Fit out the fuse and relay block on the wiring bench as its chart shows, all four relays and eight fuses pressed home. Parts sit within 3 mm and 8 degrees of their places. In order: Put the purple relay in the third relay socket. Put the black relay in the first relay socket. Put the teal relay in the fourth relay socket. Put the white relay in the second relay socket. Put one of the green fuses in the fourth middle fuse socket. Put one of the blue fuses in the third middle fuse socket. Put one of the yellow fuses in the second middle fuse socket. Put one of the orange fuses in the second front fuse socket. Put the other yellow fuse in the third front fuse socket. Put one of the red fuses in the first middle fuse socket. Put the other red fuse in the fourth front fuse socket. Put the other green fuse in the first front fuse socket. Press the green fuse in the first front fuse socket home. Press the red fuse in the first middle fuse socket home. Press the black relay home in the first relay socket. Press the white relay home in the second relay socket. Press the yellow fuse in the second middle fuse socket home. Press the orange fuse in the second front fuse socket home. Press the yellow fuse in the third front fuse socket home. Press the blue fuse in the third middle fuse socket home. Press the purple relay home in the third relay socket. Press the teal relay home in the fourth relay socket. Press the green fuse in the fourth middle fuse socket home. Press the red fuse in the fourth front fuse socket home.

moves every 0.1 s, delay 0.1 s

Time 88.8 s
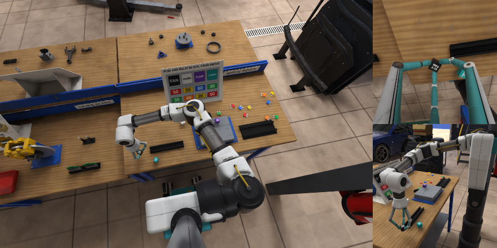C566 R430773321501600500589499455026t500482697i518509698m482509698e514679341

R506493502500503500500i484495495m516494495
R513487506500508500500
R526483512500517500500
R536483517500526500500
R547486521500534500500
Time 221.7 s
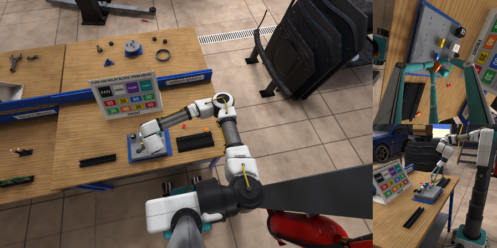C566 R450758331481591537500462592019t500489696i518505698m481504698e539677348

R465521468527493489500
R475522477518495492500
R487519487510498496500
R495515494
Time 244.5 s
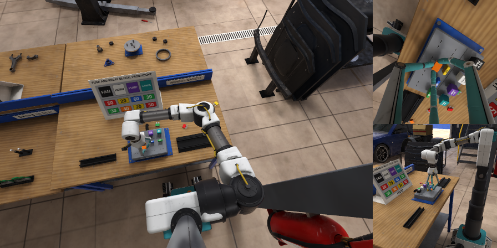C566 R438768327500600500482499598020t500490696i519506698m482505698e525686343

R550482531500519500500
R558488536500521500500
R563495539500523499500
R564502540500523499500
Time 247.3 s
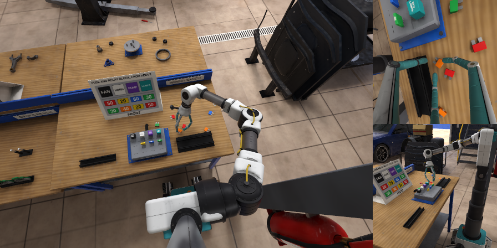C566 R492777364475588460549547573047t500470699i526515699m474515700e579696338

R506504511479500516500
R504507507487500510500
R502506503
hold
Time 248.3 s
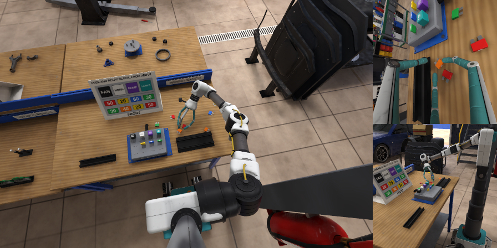C566 R494778367458565437536576554047t500470699i526514699m474515700e566704338

hold
R500498498
hold
hold
R499499498
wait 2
R495503492500499500500
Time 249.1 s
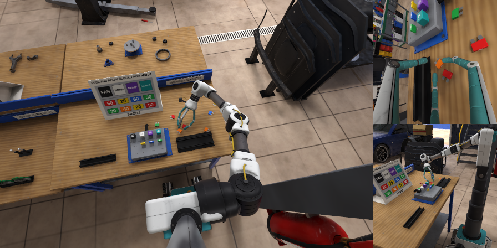C566 R494778367458565437536576554047t500470699i526514699m474515700e566704338

R492507486
R491512484500498500500
R493514487
R496514492
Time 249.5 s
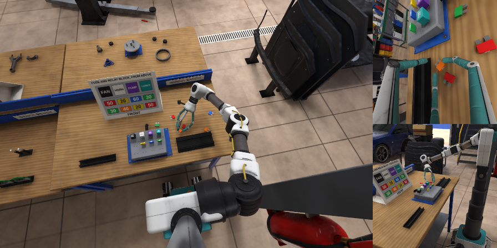C566 R492780363459565436535576555047t500470699i526514699m474515700e566705337

R497512495t500502500i497499500m502498500
R498508498t500508500i493496500m507496500
R499505498t500511500i490495500m510494500
R499504498t500502499i496498499m504499499
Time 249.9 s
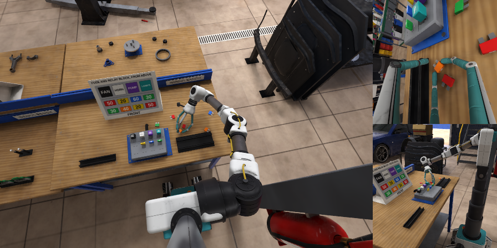C566 R491784362459565436534576555039t500474699i523512699m477512699e565707336

R500503498t500505498i491496497m509496497
Rt500508497i486494495m514494495
R500502499t500510498i485494496m515494496
hold
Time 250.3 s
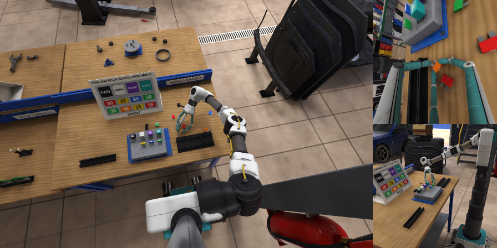C566 R491785362459565436535576555023t500485697i519506698m481506698e564707336

hold
R499495498
R499491498
R499484499
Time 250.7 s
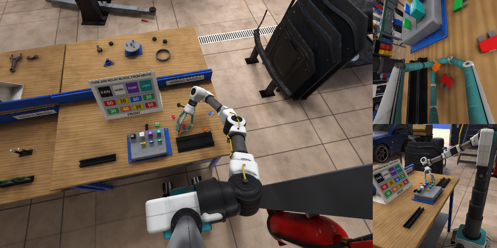C566 R491785362459565436535576555020t500489696i518504698m481504698e564707336

R499478499
R500473499
R500471499
R500478499
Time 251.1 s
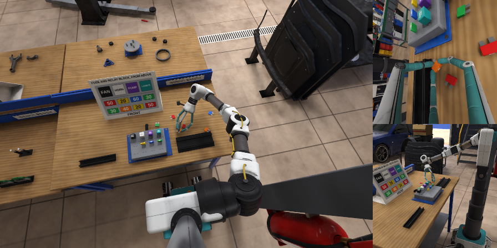C566 R491779362459565436535576555020t500489696i518504698m481504698e567705337

R499487499
hold
hold
hold
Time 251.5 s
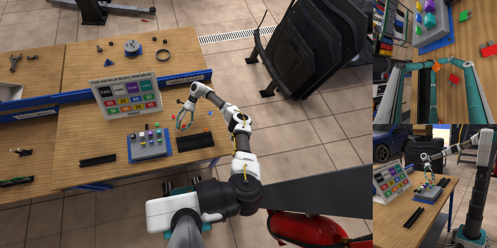C566 R491775362459565436535576555020t500489696i518504698m481504698e569704337

hold
R497488496503499500500
R493477493507499500500
R485466486517497501500
R477462477526495501500
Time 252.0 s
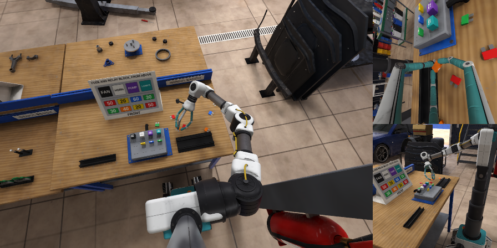C566 R490771361460568439534574559020t500489696i518504698m481504698e572702337

R467463467533492500500
R459466459538491500500
R454472454540489499500
R451478451541488498500
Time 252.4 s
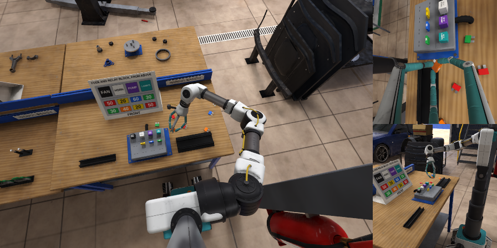C566 R480761353464586465528546584020t500489696i518504698m481504698e583695337

R449484449540487496500
R448489449540487494500e449483521
R448495450540487492500
R448499451540488491500
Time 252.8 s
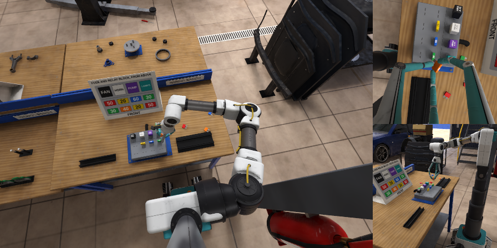C566 R464758340472596503516502599020t500489696i518504698m481504698e575688342

R448504453540488489500
R448507454539488488500
R450512456537489486500e368481485
R456516461534491487500e370472472
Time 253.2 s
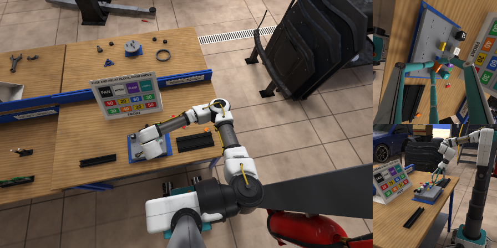C566 R448759328480589541499458591020t500489696i518504698m481504698e542686347

R466521470527493489500e397478468
R477523480519495492500
R488520489
R495516495504499498500
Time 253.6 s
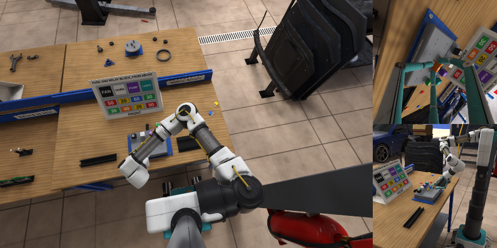C566 R440765321486575565486434574020t500489696i518504698m481504698e507679338

R499511498
R500507498
hold
hold
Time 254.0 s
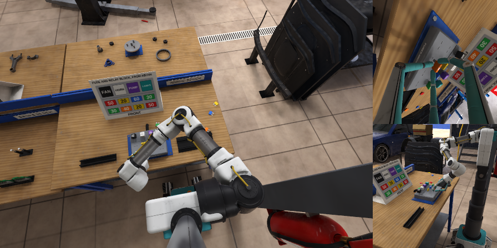C566 R438769320487574566485433572020t500489696i518504698m481504698e502682335

hold
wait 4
R500498499t500498500i488499496m512499496
R500496499t500489502i497504499m503504499
R500494499t500481503i508510501m492510501
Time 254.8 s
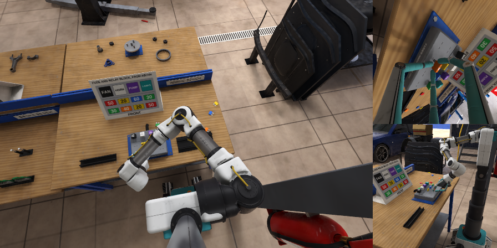C566 R438769320487574566485433573020t500488696i518504698m481504698e502682335

R500492499t500481503i511512502m489512502
R500490499i511509501m489509501
R500488499i505504500m495504500
R499490498
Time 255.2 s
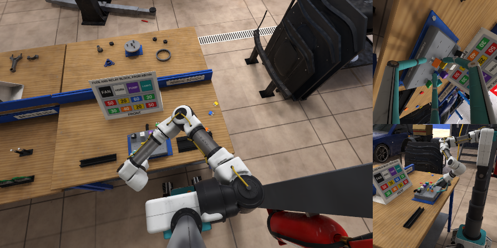C566 R438767320487574566485433573054t500467700i529517700m471517700e502681335

Ri500499500m501499500
hold
R500499499
hold
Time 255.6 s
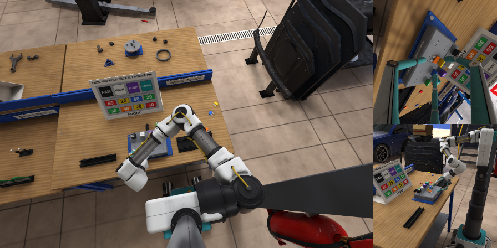C566 R438765320487574566485433573056t500466700i530517699m470517699e502679336

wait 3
R500500500
hold
hold
R499495502496501500500t500506500i496498500m504498500
R497492506490503500500
R496490512481505500500i496498500m504498500
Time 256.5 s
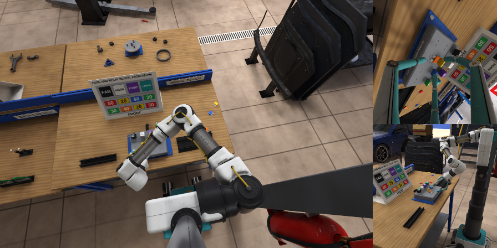C566 R438765320487575565485433573053t500468700i529516699m471516699e503679336

R496492516473508499500t500503499i497498499m503498499e543504520
R495494519465510499500t500508498i491495498m509495498e548511519
R494496520461511498500t500501500i499500500m501500500e545517514
R494498519462511497500t500497501m498501501e534519508
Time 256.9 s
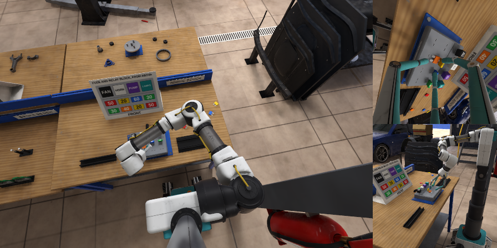C566 R438764323491587549489451586042t500473699i525514699m476514699e514680342

R494500517467510497500
R495505512476508498500
R495508508485505499500
R497507504
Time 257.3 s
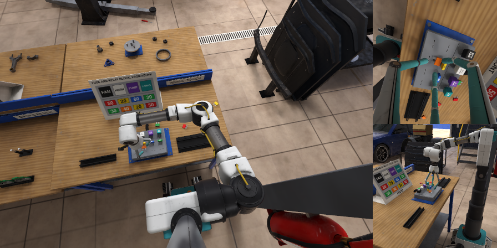C566 R436764326499600507501493600042t500472700i524514699m476514699e523685343

R498504501497501499500
R499501499
hold
hold
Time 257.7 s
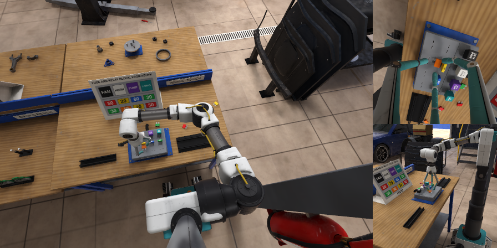C566 R435766327500600500503500600043t500472700i524514699m476514699e523687342

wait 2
R499504498
R499508498
R499514497
R499517497
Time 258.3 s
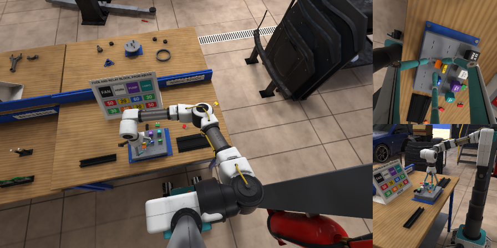C566 R435768327500600500504500600043t500472700i524514699m476514699e523688342

R499516497
R499513498t500503500i498499500m502499500
R499509499t500505500i494496500m507496500
R500507499t500505500i491495500m508495500
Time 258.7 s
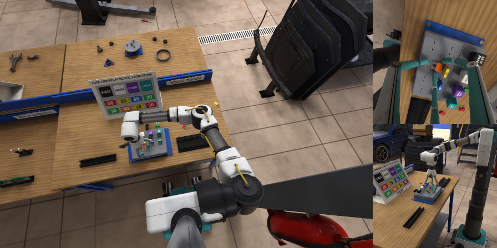C566 R435773327500600500504500600039t500474700i523513699m477513699e522690341

Rt500505500i497498500m504498500
R500503499t500505500i501501500m499501500
R500503499500499500500t500502499i496498499m504498499
R500503499t500506498i489494497m510494497
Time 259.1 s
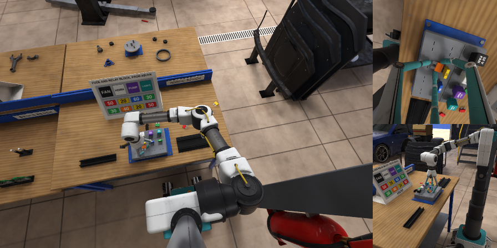C566 R435774327500600500503500600031t500480699i521511699m480511699e522691341

Rt500510496i483491495m516491495
R500503498500500500500m516492495
R500500498
R499497498
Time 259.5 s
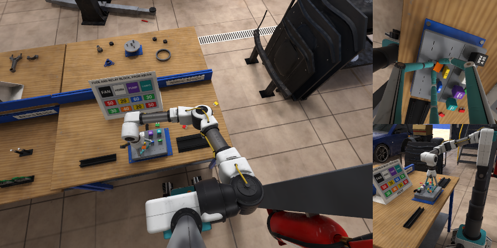C566 R435774327500600501503499600021t500489696i519508698m482506698e522691341

R499492498
R498488498
R499488498
R499493499
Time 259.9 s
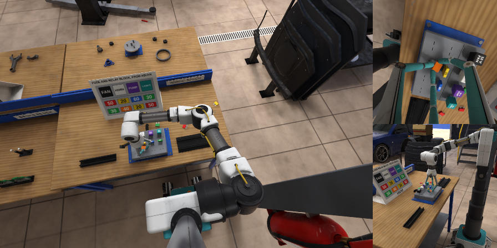C566 R435772327500600500503500600019t500490695i519506698m482503698e523690341

hold
hold
hold
hold
R501489499500503500500
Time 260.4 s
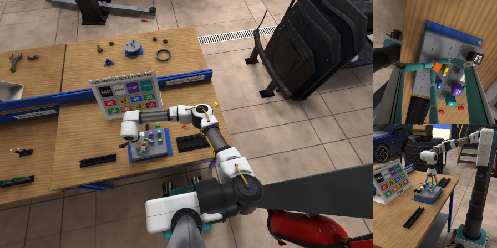C566 R435771327500600500503500600019t500490695i519506698m482503698e523689342

R503479499500507500500
R511468500500515500500
R521463500500522500500
R533463503500529499500
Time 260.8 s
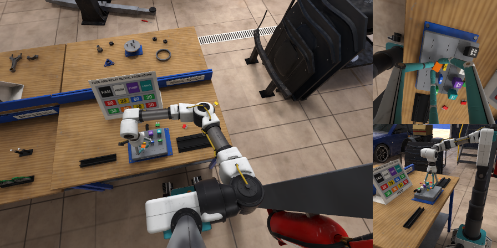C566 R438764327499600500513500599019t500490695i519506698m482503698e524687343

R542465507500534499500e541492511
R549471511500537499500e548496510
R553476515500538499500
R554484520500538499500
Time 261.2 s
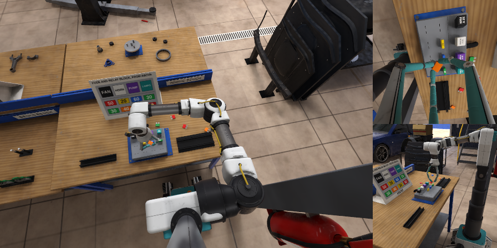C566 R451754330500600501549500587019t500490695i519506698m482503698e536684347

R553489525500538499500
R549496530500538499500
R546503534500539499500
R539510539500539500500
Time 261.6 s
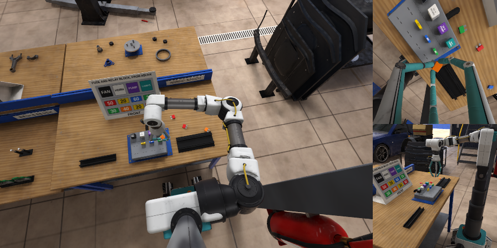C566 R468750338500600500581500558019t500490695i519506698m482503698e554683348

R533516542500539500500
R526521545500538499500
R520526547500538499500
R513532546501538499500
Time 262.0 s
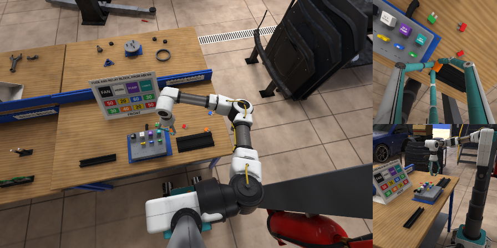C566 R479756352500600500598500517019t500490695i519506698m482503698e566685346

R507538544501538500500
R500544539501537500500
R495546536501536500500
R493546528501533500500
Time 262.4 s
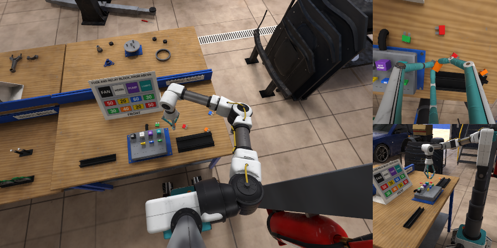C566 R481769367501600499597499474019t500490695i519506698m482503698e567690344

R493543521501528500500
R495535512501520500500
R496526506501512500500
R498516502
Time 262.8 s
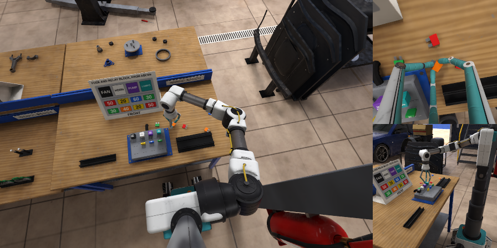C566 R479783374501600499584499447019t500490695i519506698m482503698e561697342

R499509501
R499503500t500495502i490499498m509500498
R499499499t500487503i499504500m500506500
R499497499t500482504i506508501m493510502
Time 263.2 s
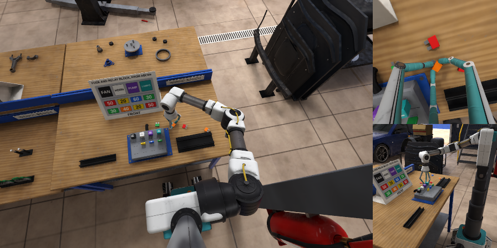C566 R479786375501600499583499444022t500487697i519507699m481504698e560699341

R499495499t500487502i507508501m493510501
R500491499m494507501
R500486499501500501500t500498500i502501500m498502500
R502482498505500506500
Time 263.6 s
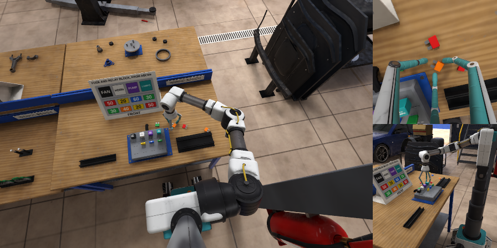C566 R479784375501600499583499444046t500471699i526515700m474515700e560699341

R505481496509500513500
R510483493515500522500
R514487490519500529500
R516491488523499535500
